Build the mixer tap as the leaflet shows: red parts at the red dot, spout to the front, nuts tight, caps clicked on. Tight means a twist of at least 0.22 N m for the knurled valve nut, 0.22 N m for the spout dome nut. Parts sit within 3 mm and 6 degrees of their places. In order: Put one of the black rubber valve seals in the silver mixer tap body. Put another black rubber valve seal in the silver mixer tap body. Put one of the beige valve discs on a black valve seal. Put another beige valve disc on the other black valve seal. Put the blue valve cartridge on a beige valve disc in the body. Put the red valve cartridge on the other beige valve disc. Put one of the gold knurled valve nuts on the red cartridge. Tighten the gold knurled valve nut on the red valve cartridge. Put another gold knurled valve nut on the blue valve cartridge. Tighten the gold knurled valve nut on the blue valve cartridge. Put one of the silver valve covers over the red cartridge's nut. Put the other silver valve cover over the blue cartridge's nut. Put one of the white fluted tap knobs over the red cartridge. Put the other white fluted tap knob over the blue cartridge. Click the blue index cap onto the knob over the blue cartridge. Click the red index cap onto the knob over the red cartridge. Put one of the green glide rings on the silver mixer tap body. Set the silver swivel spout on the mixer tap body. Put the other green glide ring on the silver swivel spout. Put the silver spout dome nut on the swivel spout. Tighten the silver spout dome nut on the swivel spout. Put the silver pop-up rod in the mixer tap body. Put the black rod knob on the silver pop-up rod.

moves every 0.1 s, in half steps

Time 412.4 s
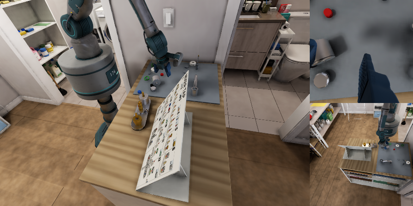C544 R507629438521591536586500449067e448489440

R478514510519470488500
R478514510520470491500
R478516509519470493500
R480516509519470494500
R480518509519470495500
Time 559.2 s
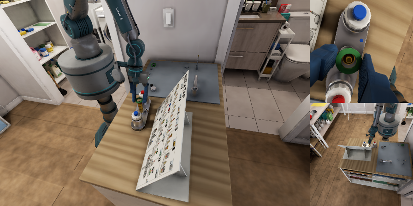C544 R462631386485596477403489520039e437485430

R498504504
R496506502
R496506502
R498506502
R500506502
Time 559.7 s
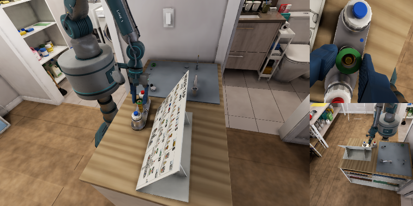C544 R462633387485596477403489520039e438486430

R498506502
R498506502
R498504502
R498502502
hold
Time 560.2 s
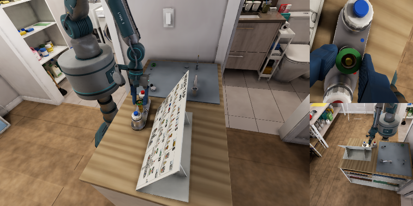C544 R462635387485596477403489520039e439487429

R498500502
hold
R498500502
R498500502
R498502504
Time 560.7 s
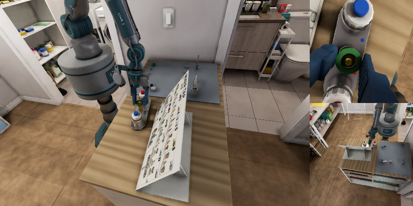C544 R462635387485596477403489520039e439488428

hold
R499500504
R498502502
R498502502
R498502502
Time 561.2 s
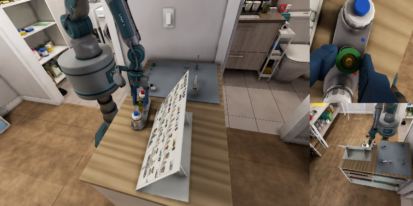C544 R462636387485596476403490520039e440488428

R498502502
R498502502
R498502502
R498504502
R498506502
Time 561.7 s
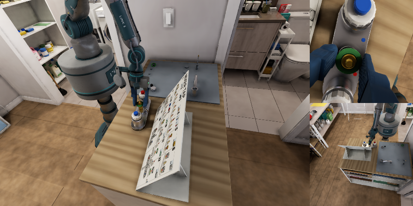C544 R462638387485596477403489520039e441489427

R498506502
R498506502
R498506502
R498508502
R498510504
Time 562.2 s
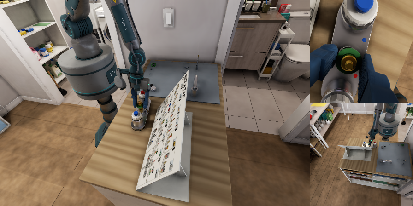C544 R462640387485596477403489520039e442491426

R498510504
R498508502
R498494502
hold
hold
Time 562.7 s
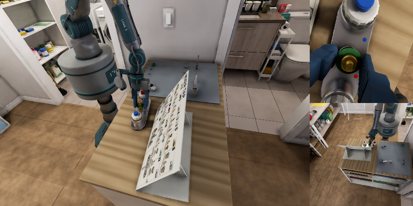C544 R462641387485596476403490520039e442492426

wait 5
R500498502
R500500502
hold
R498500502
R498502502
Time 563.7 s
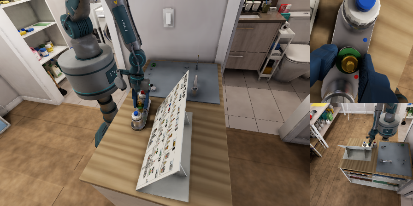C544 R462641387485596477403489520039e443492426

hold
R498502502
R498502502
R498504502
R498504502
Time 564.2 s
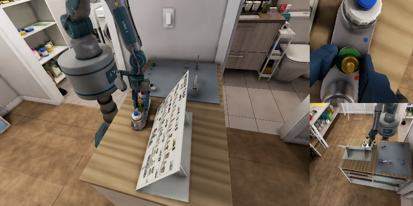C544 R462643387485596477403490520039e443493425

R498504502
R498502502
R498502502
hold
R498502502
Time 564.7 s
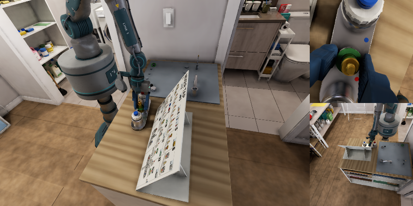C544 R462644387485596477403489520039e444494425

hold
R498500504
R498500504
R498500502
hold
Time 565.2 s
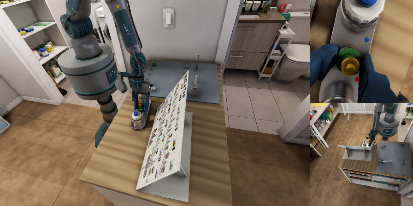C544 R462645387485596476403490520039e444495425

hold
R498498502500500500514
R498498502500500500510
hold
hold
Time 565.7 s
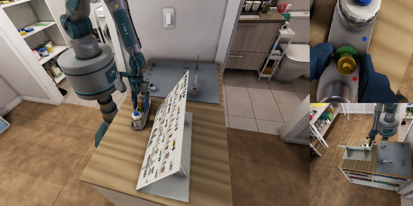C544 R461645387485596477403489520046e444494424

R506498499
R502496502
R500492502
R500488502
R500486502
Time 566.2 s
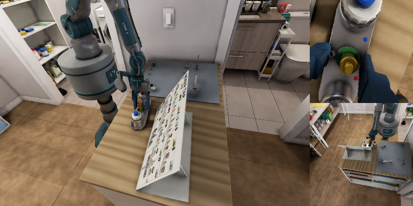C544 R462643387485596477403489520049e443494425

hold
hold
hold
R498496502500500500504
R498494502
R498492502
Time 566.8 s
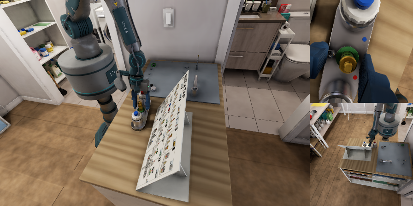C544 R461643387485596477403489520053e443493425

R498490502498500500497
R498486502
R498482504
R498480502
R498478502
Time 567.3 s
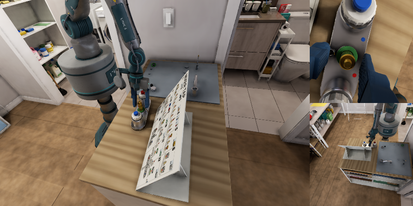C544 R461639387485596476403489520050e441490427

R498474502
R498470504
R498468504502500500500
R498466504502502500500
R501464508504512498500
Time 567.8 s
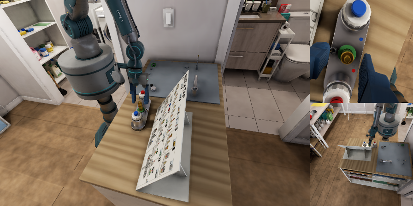C544 R461632387485596477403490520050e437485430

R504464518505522495500
R510472527507530495500
R514482536507534494500
R518492541507536494500
R517494543506536494500
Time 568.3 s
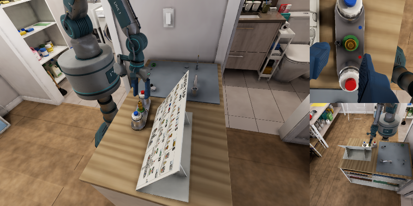C544 R464626394485598486411492545050e435482434

R518496542506536493500
R518498543505536493500
R516498542505536492500
R516498543504536492500
R517498543505536491500
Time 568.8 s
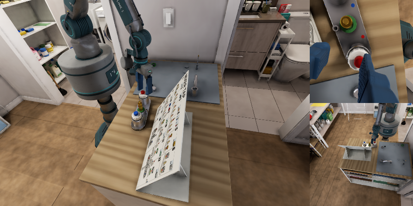C544 R469626405488599495430495571050e437481437

R519498543504536490500
R519498542502536491500
R518498542502536491500
R518498541501536491500
R518498541501536491500
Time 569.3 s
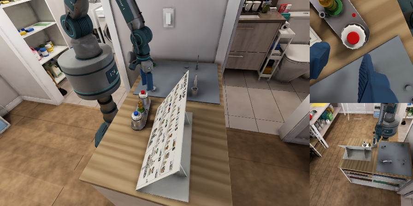C544 R475626415495600499457498590050e437480441

R520498541500536491500
R523498539499536491500
R527498534499536496500
R531498526500536498500
R536498516502536498500
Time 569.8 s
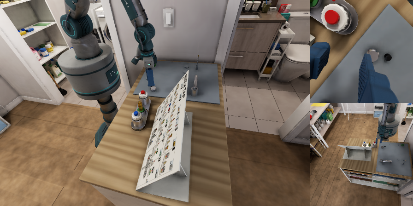C544 R482627424499600499489501599050e440479446

R539498508502536498500
R540498502500536500500
R540498499500536500500
R542498498500536500500
R540500499500536500500
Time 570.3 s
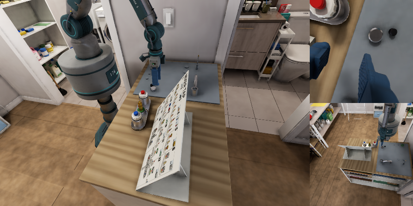C544 R493627425499600500523500597050e445483447

R541498499500536498500
R539498498499536498500
R540498498499536498500
R541498499500536500500
R542498498500536500500
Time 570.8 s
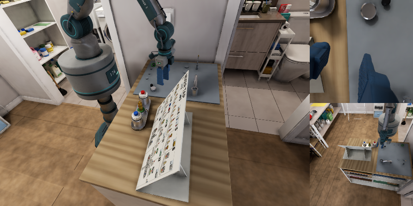C544 R503627424499600500551501586050e450487447

R541500498499536498500
R540500498499536498500
R541498499502536499500
R542498498501536499500
R541500499499536499500
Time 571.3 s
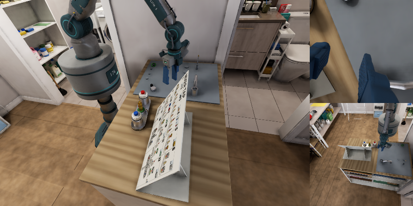C544 R515627423499600501578500562050e455493446

R541498499498536499500
R540498498498536499500
R540498496501536498500
R539500497501536498500
R541502495501536498500
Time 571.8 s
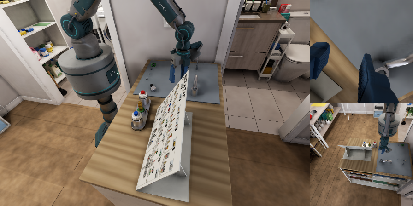C544 R525628422499600501593500536050e460499446

R540504495498536499500
R539506494498536499500
R538508493500536498500
R535510492500536498500
R535512490500536498500
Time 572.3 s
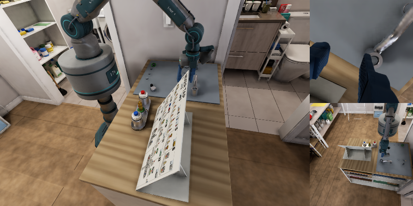C544 R536630420500600501600500503050e466507445

R532512492500536500500
R529510492500536500500
R525508494498530498500
R523506495498522498500
R519504495499512498500
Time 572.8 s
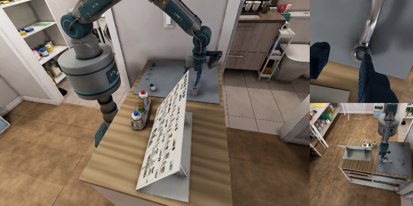C544 R545633418499600500596501471050e470516444

R517506495
R515504495
R514504498500500500500
R510502499
R508502499
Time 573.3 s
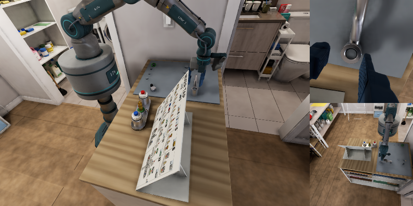C544 R550635417500600501595501469050e472521443

hold
R502498499
R500496500
hold
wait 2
R496500501
